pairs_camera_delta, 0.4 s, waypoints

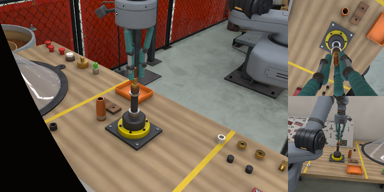R -25 -64 737, -3 84 54, -49 -48 72, 20. Base. Camera 558, 4 -84 -55

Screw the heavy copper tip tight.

position x=+1 y=+0 z=+1 rotation rx=+1.3 ry=-37.2 rz=-24.3 | base forward=+0 left=+0 turn_left=+0.0
